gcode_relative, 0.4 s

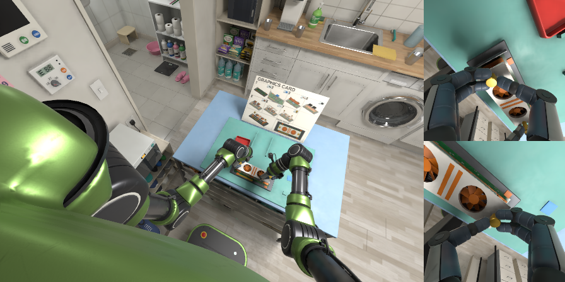R 518 -89 75, 0 1 -100, 69 -72 -1, 7, tips 0 -14 128, 12 10 130, -12 9 129. L 523 76 74, 0 0 -100, 82 -58 0, 7, tips 0 11 128, 12 -13 129, -12 -13 131. Base. Camera 96 31 956, 47 24 -85, 46 -89 0

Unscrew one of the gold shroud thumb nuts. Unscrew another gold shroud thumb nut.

T1 G91 G1 X-1.4 Y0.3 Z0.9 A-0.4 B-0.1 C-3.2 S6.6
T1 M100 (thumb) 0.0 -7.1 3.7
T1 M100 (index) 0.0 7.9 4.2
T1 M100 (middle) 0.0 4.9 2.6
T2 G91 G1 X-0.1 Y-0.3 Z-0.2 A0.2 B0.2 C-2.8 S4.9
T2 M100 (thumb) 0.0 8.1 4.6
T2 M100 (index) 0.0 -4.6 2.4
T2 M100 (middle) 0.0 -8.7 4.1
